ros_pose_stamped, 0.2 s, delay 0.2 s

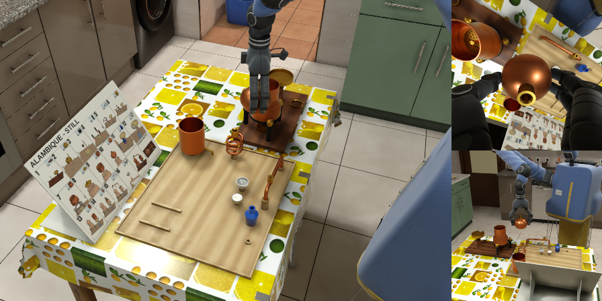R 686 -58 262, 0 1 -100, -75 67 1, 88, tips 0 -57 177, 15 53 178, -15 53 178. Base. Camera -27 792 1046, 52 -53 -67, -71 -71 0
pose: {position: {x: 0.6860, y: -0.0578, z: 0.2623}, orientation: {x: -0.408, y: 0.913, z: 0.005, w: 0.001}}
gripper: {position: 0.0878}
thumb: {thumb_x: 0.0000, thumb_y: -0.0575, thumb_z: 0.1766}
index: {index_x: 0.0152, index_y: 0.0526, index_z: 0.1782}
middle: {middle_x: -0.0152, middle_y: 0.0530, middle_z: 0.1781}
base: {forward: 0.0000, left: 0.0000, turn_left: 0.000}

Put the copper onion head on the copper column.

pose: {position: {x: 0.7278, y: -0.1390, z: 0.2730}, orientation: {x: -0.408, y: 0.913, z: 0.001, w: 0.001}}
gripper: {position: 0.0732}
thumb: {thumb_x: 0.0000, thumb_y: -0.0380, thumb_z: 0.1756}
index: {index_x: 0.0152, index_y: 0.0372, index_z: 0.1772}
middle: {middle_x: -0.0152, middle_y: 0.0380, middle_z: 0.1772}
